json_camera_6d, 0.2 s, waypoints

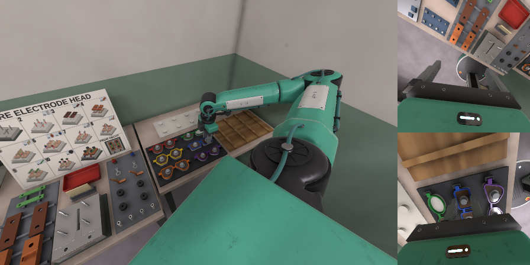R 42 28 741, 0 70 72, 44 64 -63, 32. L -485 199 211, 0 70 71, 65 -54 53, 110. Base. Head -49 45. Camera 582, 0 -70 -71
{"right": {"position": [0.042, 0.028, 0.741], "rotation": [0.898, -0.316, 0.306, 0.440, 0.643, -0.627], "gripper": 0.032}, "left": {"position": [-0.485, 0.199, 0.211], "rotation": [-0.759, -0.464, 0.456, 0.651, -0.541, 0.533], "gripper": 0.110}, "base": [0.000, 0.000, 0.000], "head": [-0.862, 0.793]}

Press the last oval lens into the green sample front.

{"right": {"position": [0.043, 0.015, 0.731], "rotation": [0.897, -0.315, 0.309, 0.441, 0.642, -0.627], "gripper": 0.032}, "left": {"position": [-0.485, 0.199, 0.212], "rotation": [-0.759, -0.465, 0.455, 0.651, -0.542, 0.532], "gripper": 0.110}, "base": [0.000, 0.000, 0.000], "head": [-0.861, 0.793]}
